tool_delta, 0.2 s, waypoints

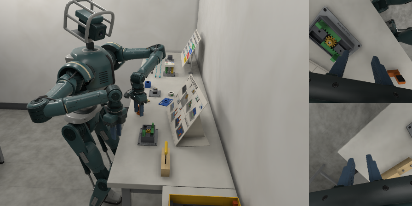R -163 671 1003, 0 100 0, 51 0 86, 26. L -78 727 1324, 1 100 -1, -54 1 84, 50. Base. Camera 851, 1 45 89, 100 -2 0

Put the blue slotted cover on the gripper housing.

R500500500500500500500 L458544513499501463500 B500500500
